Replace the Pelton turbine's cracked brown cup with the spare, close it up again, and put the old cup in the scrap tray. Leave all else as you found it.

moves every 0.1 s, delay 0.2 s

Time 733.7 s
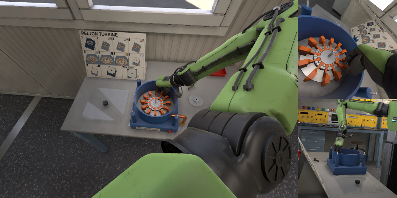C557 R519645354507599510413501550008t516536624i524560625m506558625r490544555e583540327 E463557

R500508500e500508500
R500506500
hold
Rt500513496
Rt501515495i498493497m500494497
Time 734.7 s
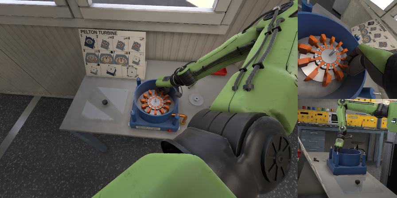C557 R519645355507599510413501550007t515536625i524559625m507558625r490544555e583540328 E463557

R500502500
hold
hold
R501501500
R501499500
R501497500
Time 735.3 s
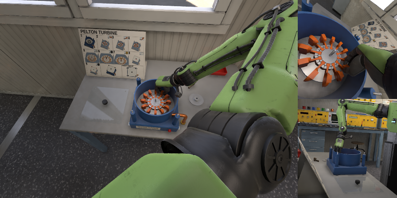C557 R518645355507599510413501550007t515536624i524558625m506557625r490544555e583540328 E463557

R500496500t502515495i498493497
R500498500t501511497i499495498m500495498
hold
hold
hold
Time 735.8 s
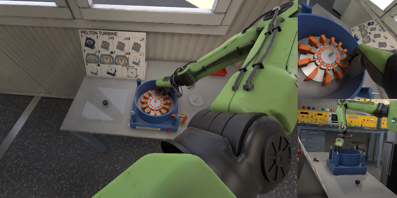C557 R519645354507599510413501550007t515536625i524559625m506558625r490544555e583540328 E463557

R500501500
R500503500
R500504500
hold
R500501500t501513496i498494498
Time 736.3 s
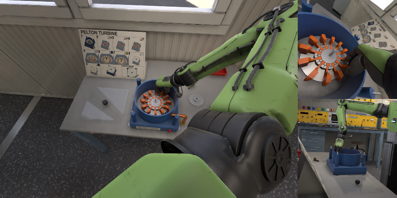C557 R519645354507599510413501550007t516536625i524559624m506557625r490544555e584540328 E463557

Rt501515495i498493498m500494497
Rt502517494i498492497m500493497
hold
Rt502516494
Rt501507498i499496499m500497499
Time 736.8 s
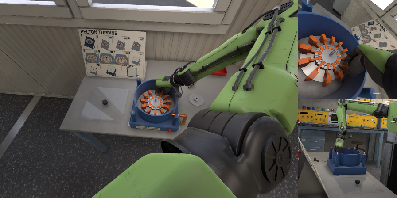C557 R519645354507599510413501550007t516536624i523559624m507557625r490544555e583540328 E463557

Rt500499500i500501500m499500500
Rt500498500i500502500m500502500
Rt500498500i500503500m500503500
hold
Rt500499500
hold
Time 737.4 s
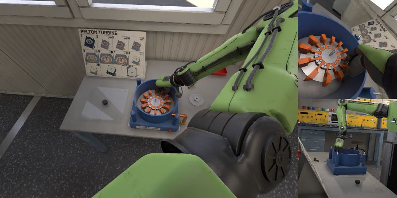C557 R519645354507599510413501550012t516533625i523560624m506560625r490544555e584540327 E463557

hold
Ri501503501
R499500501
hold
Ri500504501
R499499500
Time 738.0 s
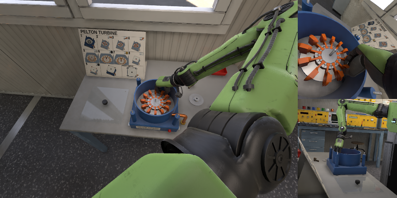C557 R519645355506599510413501550013t516533625i524560624m506561625r490544555e583540328 E463557

hold
Ri501505501
R499495500e499494501
R499487500i501506501e499486501
R499479500e499480501
R500473499t500499500i500498500r500498504e500477500
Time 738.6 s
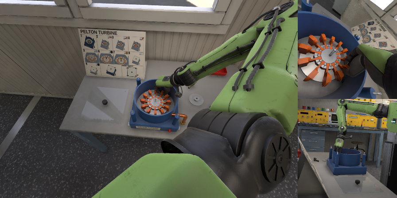C557 R518645355506599510413501550014t516533625i524563625m506561625r490544555e583539328 E463557

R501471499i500495500m500501500r500497506e500476500
R502472499r500498507e500477500
R502474499i500498500r500499506e500477500
R502475499r500500504e500478500
R502480499r500500503e500478500
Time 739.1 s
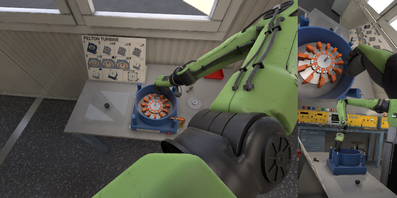C557 R518644355506599511414500550015t515532625i524561626m506561625r490541562e583538328 E463557

R502488499
hold
hold
hold
hold
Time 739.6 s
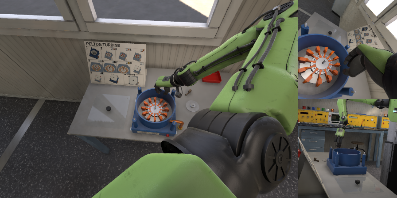C557 R519645354507599510413501550015t515532625i524561626m506561625r490541566e583540328 E463557

R500499501t500499500i500502500m500501501
R500498503501500500500t500496500i500504500m500504501
R500497507502500500500t500491500i500509500m500509500
R501496510503500500500t500497500i500503500m500503500
R502495514503500500500t500495500i500506500m500506500
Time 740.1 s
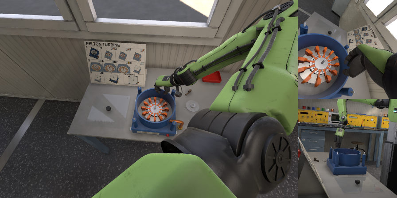C557 R518645356507599511413500550023t515528625i524566626m506566626r490541566e583540328 E463557

R502495516503500500500i500502500m500502500
R503494517504500501500t500496500i500504500m500504500
R504494518504500501500
R505495518504500500500t500498500
R506496518504500500500t500498500i500501500m500502500
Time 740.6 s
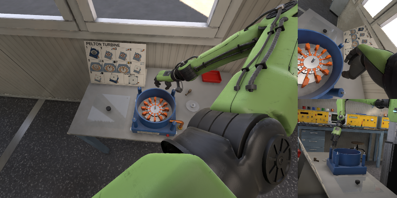C557 R520642365506598517414496550034t515523625i524571626m507571626r490541566e585540327 E463557

R507496517503501500500
R508497516503501500500i500501500
R510499514502501500500
R512501513502501501500t500499500i500502500m500501500
R513503511501502501500
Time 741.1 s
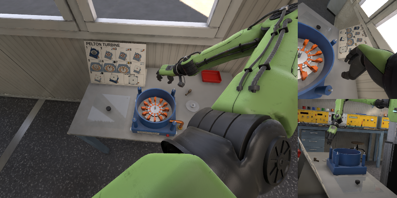C557 R524640374506597523414494551037t515521625i524573626m507573626r490541566e586540326 E463557

R513505509t500498500
R513506507500502500500
R513506505i500501500m500501500
R512506503500501500500
R512506502499502500500t500499500m500502500
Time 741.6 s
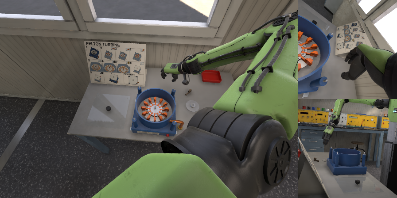C557 R531643378506597523416492553041t515519625i524575626m507574626r490541566e589544323 E463557

R512507502
R512508501499501500500t500498500i500501500
R513509500498501500500
R514509499498502500500i500502500m500501500
R514509498498502501500
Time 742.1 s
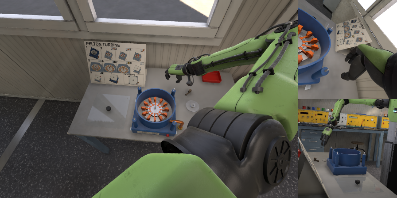C557 R538647379506598521417493555044t515517625i524576626m507576626r490541566e591547321 E463557

R514510497498502501500t500499500
R514510497498502500500
R514510496498502500500t500498500i500501500m500501500
R514510495498502500500t500499500
R515510495498502500500t500499500m500501500
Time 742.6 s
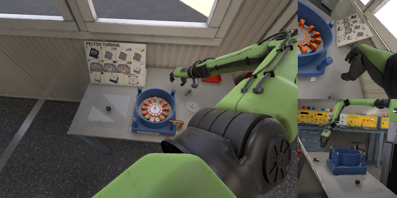C557 R545652377506598517419494558046t515516625i524577626m507577626r490541566e594551318 E463557

R515511494497502501500
R516511493497502501500t500499500i500501500m500501500
R516511492497502501500
R517512491497502500500t500498500i500502500m500502500
R517512490497502500500
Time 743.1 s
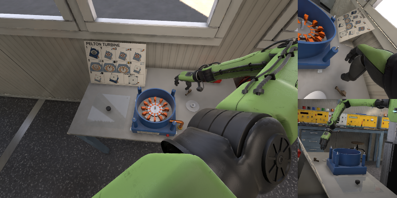C557 R554658374505599512421496562049t515515625i524578626m507579626r490541566e597555314 E463557

R517512489497503501500
R517513488497503501500
R518513487497503501500t501499500i499501500m500501500
R519513486497503501500
R519512486497503501500t500498500i500502500
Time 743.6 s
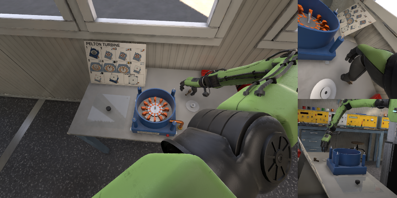C557 R563665367504600507424498565052t515514625i524580626m507580626r490541566e600559309 E463557

R519512486497503501500
R518511486497503501500m500501500
R516509487497502502500
R513507489498502502500t500499500i500501500m500502500
R510505492
